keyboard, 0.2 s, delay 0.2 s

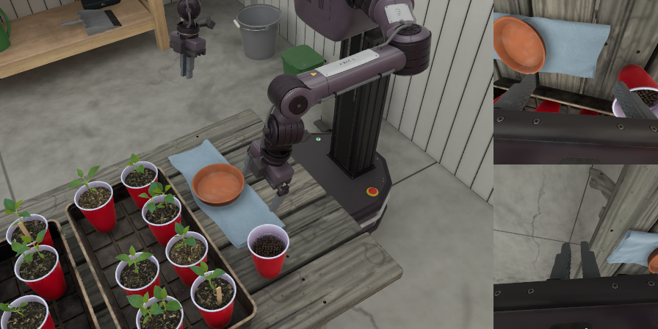R -230 886 1265, -14 97 -22, 77 -3 -64, 13. L -8 875 771, -26 96 9, 51 21 -83, 110. Camera 1039, -3 72 70, 100 5 0

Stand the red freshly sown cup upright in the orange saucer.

L> d7 f2 s38 k3 e7 l1
